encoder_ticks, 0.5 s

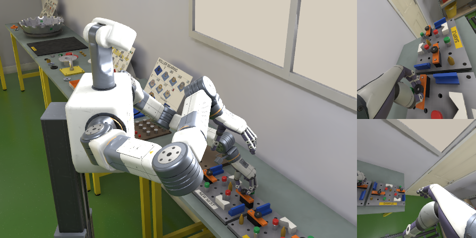R joints 108 50 -81 128 -103 93 -103, 460 -149 454, 0 0 -100, 100 0 0, 96, tips 15 -12 123, 21 106 124, 4 106 125, -13 107 122, -28 104 102. L joints 31 38 -51 94 37 -52 16, 566 165 63, 1 1 -100, -89 46 -1, 20, tips 16 -29 124, 24 -64 125, 6 -64 124, -10 -41 57, -22 -41 52. Torso joints 888. Base. Camera 295 -1302 1126, 0 90 -44, 100 0 -1
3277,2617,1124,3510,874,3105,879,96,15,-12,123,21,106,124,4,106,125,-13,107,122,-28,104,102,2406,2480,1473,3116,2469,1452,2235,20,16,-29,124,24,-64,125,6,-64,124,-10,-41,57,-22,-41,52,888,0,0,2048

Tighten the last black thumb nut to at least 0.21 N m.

3277,2616,1124,3509,875,3106,879,96,15,-12,123,21,106,124,4,106,125,-13,107,122,-28,104,102,2559,2459,1389,2874,3062,1369,1345,5,16,-43,120,23,-57,123,6,-58,122,-10,-42,56,-21,-41,52,888,0,0,2048
